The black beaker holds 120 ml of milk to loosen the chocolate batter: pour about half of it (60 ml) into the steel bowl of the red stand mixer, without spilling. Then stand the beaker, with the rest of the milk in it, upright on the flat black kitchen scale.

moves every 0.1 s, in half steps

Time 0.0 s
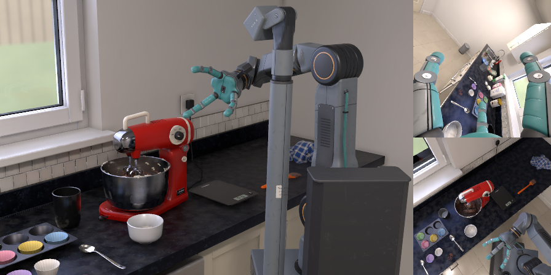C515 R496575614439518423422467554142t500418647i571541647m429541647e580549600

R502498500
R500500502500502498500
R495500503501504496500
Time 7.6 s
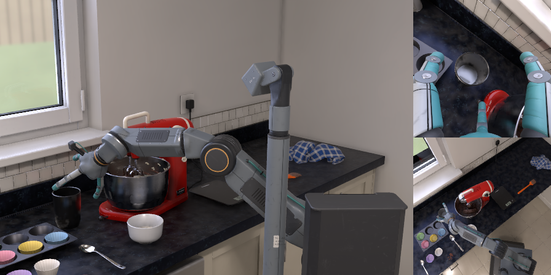C515 R395653675438563546560500580142t500418647i571541647m429541647e509616622

R500508500t500505500i496498500m504498500
R498516502
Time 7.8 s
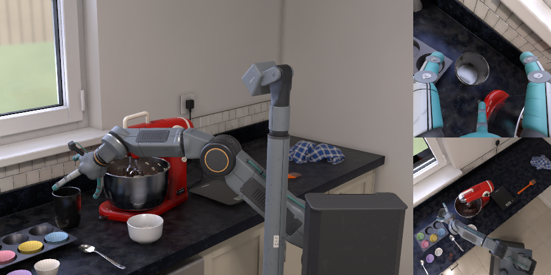C515 R395654675438563546560500580142t500419647i570540647m430540647e509616622

R493534505i496498500m504498500
R489548508t500503500i496498500m503498500
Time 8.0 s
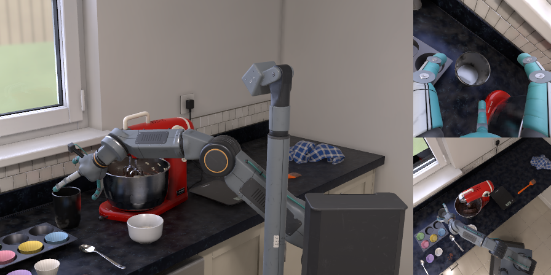C515 R394656675438563546560500580138t500423647i567539647m433539647e509616622

R486560512t500503500i496498500m504498500
R484566514t500503500i497498500
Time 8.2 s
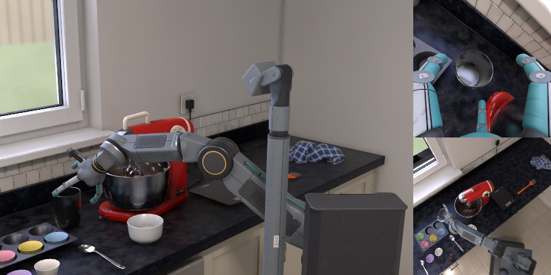C515 R393660676438563546560500580133t500425647i564537647m435537647e507618623

R484566514t500503500i497498500m503498500
R482562513t500503500i497498500m503498500
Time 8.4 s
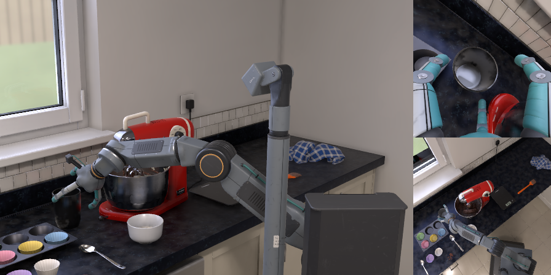C515 R392666677438563546560500580129t500427647i562536647m437536647e506621623

R484554514t500503500i497498500m503498500
R484544512t500503500i497498500m503498500
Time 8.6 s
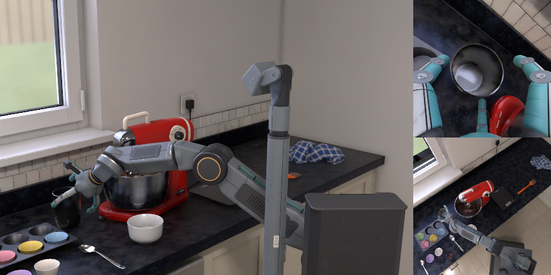C515 R390670678438563546560500580125t500429647i560535647m439535647e504623624

R488534510t500503500i497498500m503498500
R491522507t500503500i497498500m503498500
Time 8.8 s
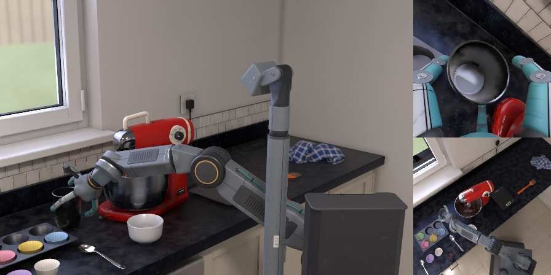C515 R389673679438563546560500580122t500430647i559534647m441534647e502626625

R495512505t500498500i497498500m503498500
Ri497498500m503498500
